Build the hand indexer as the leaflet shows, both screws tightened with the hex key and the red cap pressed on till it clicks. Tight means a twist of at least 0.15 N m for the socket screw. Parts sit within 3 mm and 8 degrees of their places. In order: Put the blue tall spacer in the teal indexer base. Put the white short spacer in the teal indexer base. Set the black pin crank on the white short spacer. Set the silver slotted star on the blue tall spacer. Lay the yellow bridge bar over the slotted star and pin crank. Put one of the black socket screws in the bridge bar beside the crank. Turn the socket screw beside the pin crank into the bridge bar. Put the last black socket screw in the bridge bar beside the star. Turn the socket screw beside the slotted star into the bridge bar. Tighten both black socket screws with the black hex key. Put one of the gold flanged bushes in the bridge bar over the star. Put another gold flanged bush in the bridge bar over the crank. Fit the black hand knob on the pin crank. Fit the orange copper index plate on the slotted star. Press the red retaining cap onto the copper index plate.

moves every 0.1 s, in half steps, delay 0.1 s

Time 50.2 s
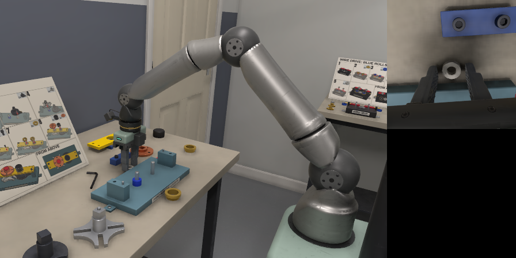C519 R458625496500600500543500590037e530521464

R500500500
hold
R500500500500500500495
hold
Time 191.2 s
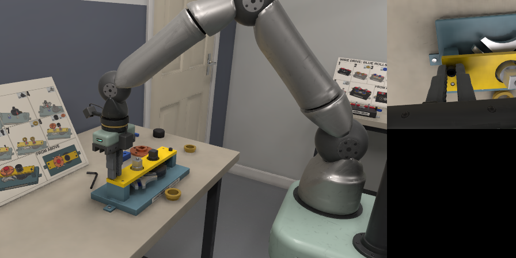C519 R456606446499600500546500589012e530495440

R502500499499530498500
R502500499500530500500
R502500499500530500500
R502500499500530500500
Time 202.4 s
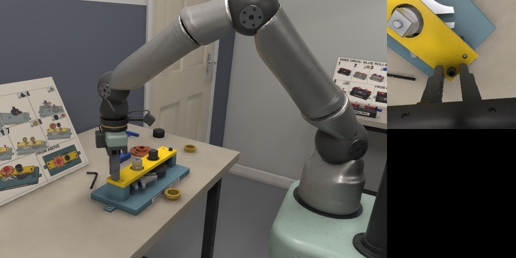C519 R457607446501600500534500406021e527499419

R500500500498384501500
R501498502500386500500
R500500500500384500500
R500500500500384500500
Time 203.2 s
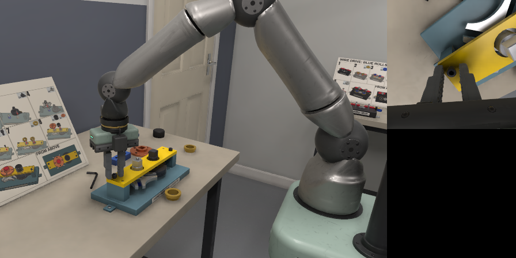C519 R457607446500600500577501563021e529495436

R500500500500396500500
R500500500500438500500
hold
hold
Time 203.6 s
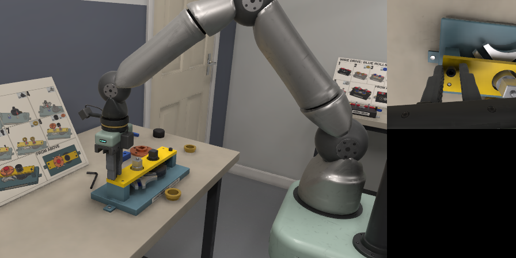C519 R456607446500600500527500596021e530495442

hold
hold
R500500500500500500497
R500500500500500500496
R500500500500500500497
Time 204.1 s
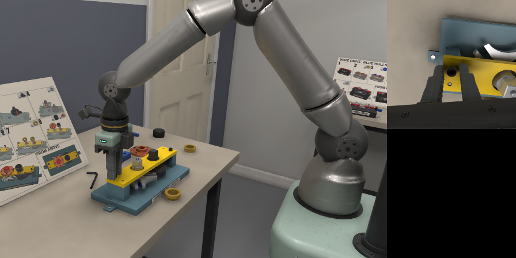C519 R456607446500600500527500596018e530495442

hold
R500500500500500500497
hold
R500500500500500500497
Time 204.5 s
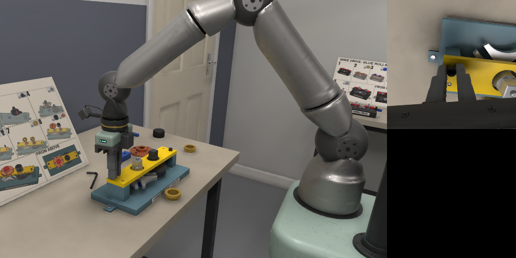C519 R456607446500600500527500596012e530495442

hold
hold
R500500500500500500496
R500500500500500500508
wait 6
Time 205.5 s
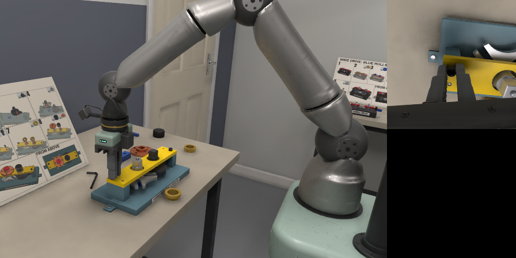C519 R456607446500600500527500596012e530495442

hold
R500500500500508500500
R500500500500536500500
R500500500500564500500
R500500500500576500500
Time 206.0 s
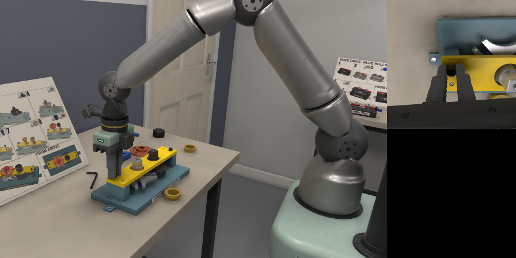C519 R456607446500600500539500592012e530495441

R500500500500578500500
R500500500500578500500
R500500500500576500500
R500500500499576498500
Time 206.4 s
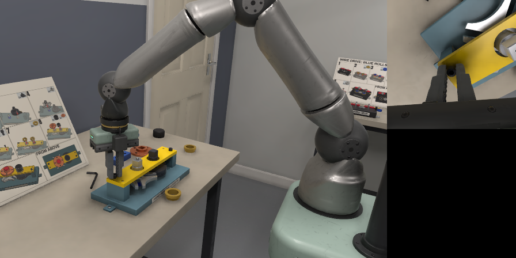C519 R457607446500600500588500548012e529495436

R500500500499576498500
R500500500502576499500
R500500500502578499500
R500500500500578500500
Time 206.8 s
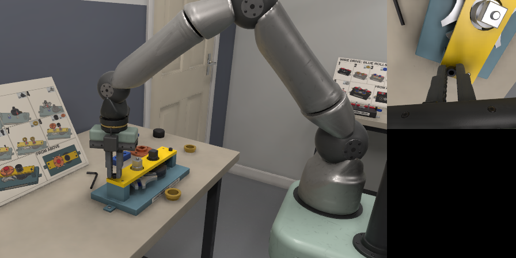C519 R457607446500600500600500491012e528496430

R500500500500576500500
R500500500500576500500
R500500500500578500500
R500500500502578499500
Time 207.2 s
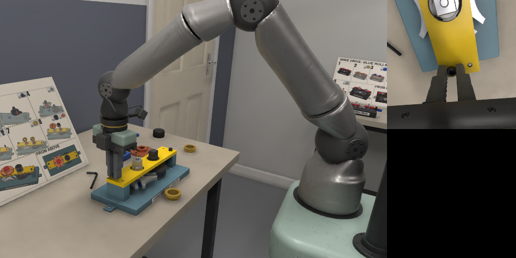C519 R457607446500600499577499436012e528497425

R500500500502576499500
R500500500500576500500
R500502500500576500500
R500502500500576500500
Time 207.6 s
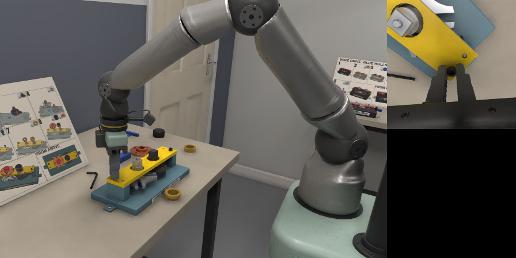C519 R457607446500600499528499404012e527498420

R500500500500576500500
R500500500502570499500
R500500500502542499500
hold
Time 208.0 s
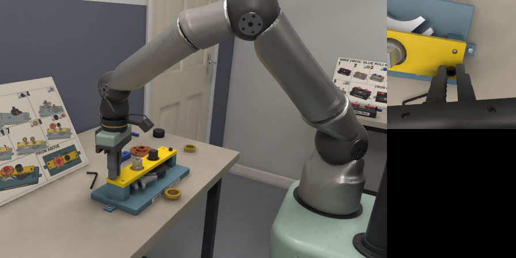C519 R456607445500600500475500403012e526500414

hold
R500500500500500500515
R500500500500500500508
R500500500500500500497
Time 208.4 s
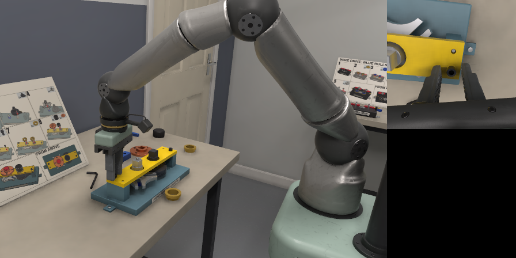C519 R456607445500600500472500404027e526501414

hold
R500500500500500500497
hold
hold
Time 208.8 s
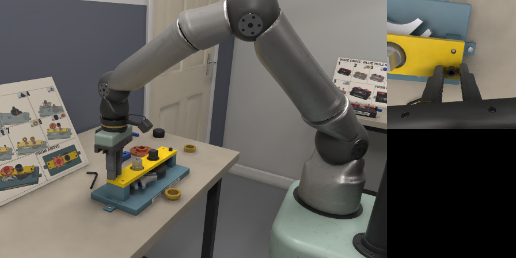C519 R456607445500600500472500404021e526501414

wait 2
R500500500500488500500
R500500500500446500500
R500500500500404500500
R501500502500386500500
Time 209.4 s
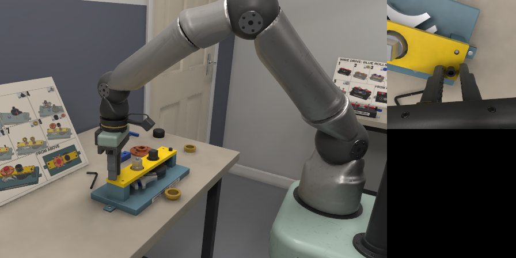C519 R457607445501600500501500400021e527500415

R501500502500384500500
R500500500498384501500
R500500500498384501500
R500498500500384500500
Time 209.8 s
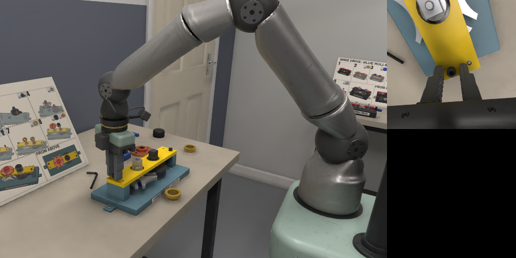C519 R457607446500600500579500438021e528497424

R500500500500384500500
R500500500500384500500
R500500500500386500500
R499500498498384501500
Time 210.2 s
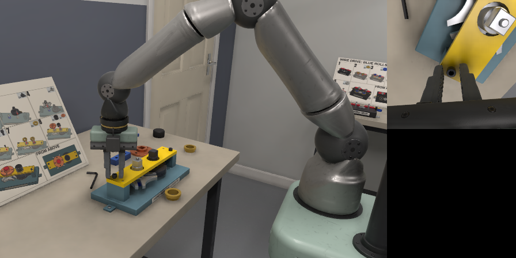C519 R457607446500600500597500523021e529496432

R498500501498384501500
R501500502500384500500
R502500499500396500500
R500500500500440500500
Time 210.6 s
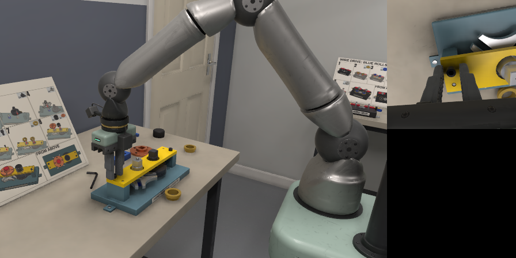C519 R456607446500600500543500590021e530495440

R500500500500482500500
hold
hold
hold
R500500500500500500497
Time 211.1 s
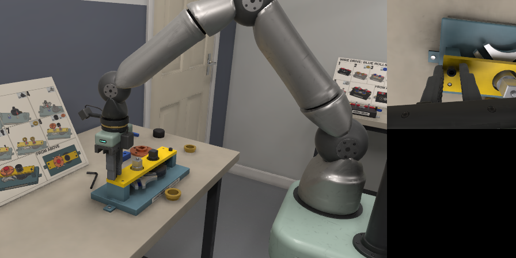C519 R456607446500600500528501596021e530495442

R500500500500500500496
hold
R500500500500500500497
hold
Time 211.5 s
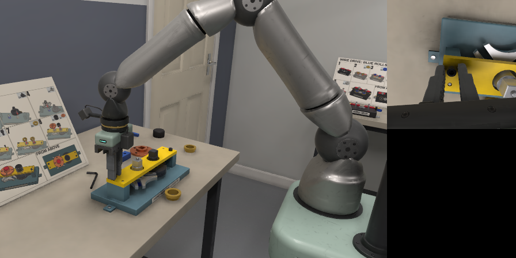C519 R456607446500600500528501596014e530495442

R500500500500500500497
hold
R500500500500500500497
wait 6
R500500500500508500500
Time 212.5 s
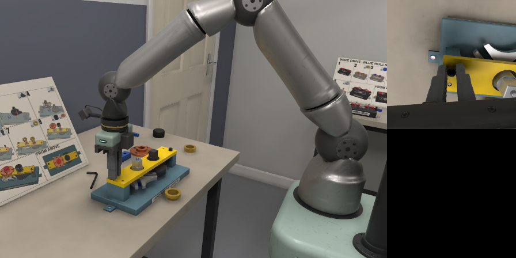C519 R456607446500600500527500596012e530495442

R500500500500536500500
R500500500500564500500
R500500500500576500500
R500500500500578500500
